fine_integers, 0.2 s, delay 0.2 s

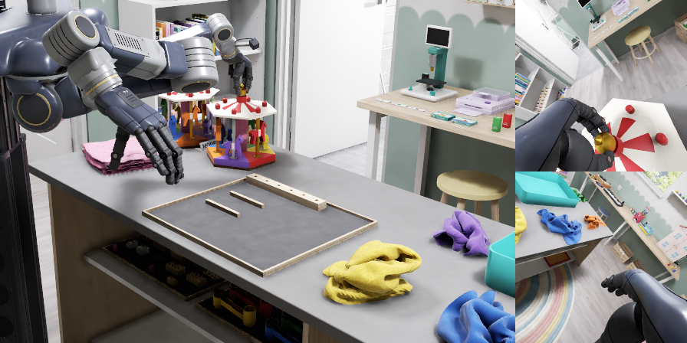R 297 -468 386, 1 0 -100, 94 -34 2, 96, tips 15 -12 123, 21 106 124, 4 106 125, -13 107 122, -28 104 102. L 404 669 231, -1 0 -100, -44 -90 0, 22, tips 15 -29 124, 24 -67 126, 6 -65 125, -10 -40 60, -21 -39 55. Base. Camera 502 -1612 816, -2 94 -35, 100 3 2
29716,-46833,38626,25643,17947,158,9600,1496,-1207,12305,2111,10566,12424,396,10633,12532,-1254,10669,12162,-2814,10436,10222,40380,66870,23065,30614,-7048,-187,2201,1541,-2885,12420,2362,-6664,12562,560,-6508,12542,-969,-4042,6026,-2080,-3948,5490,0,0,0

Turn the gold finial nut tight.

29754,-46849,38629,25647,17950,159,9600,1492,-1200,12307,2112,10562,12425,393,10631,12533,-1256,10666,12164,-2815,10434,10224,40440,66764,23025,25192,-18738,-72,714,1504,-3811,12206,2274,-6008,12427,563,-5896,12328,-970,-4096,5754,-2082,-4025,5175,0,-9,0
